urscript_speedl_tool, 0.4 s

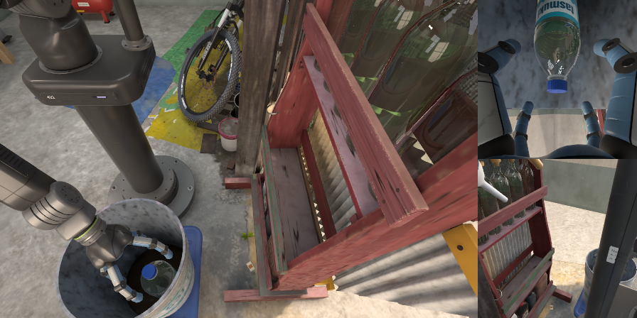R -225 628 121, 52 80 -30, 84 -42 34, 129, tips 0 -72 147, 72 0 147, 0 73 147, -73 0 147. Camera 784, 2 80 59, 100 -2 0

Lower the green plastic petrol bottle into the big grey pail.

speedl(in_tool([-0.071, 0.075, -0.193, 0.00, 0.00, 0.00]), a=5)
rq_move(37)
set_thumb([0.000, 0.000, 0.000])
set_index([0.000, 0.000, 0.000])
set_middle([0.000, 0.000, 0.000])
set_ring([0.000, 0.000, 0.000])
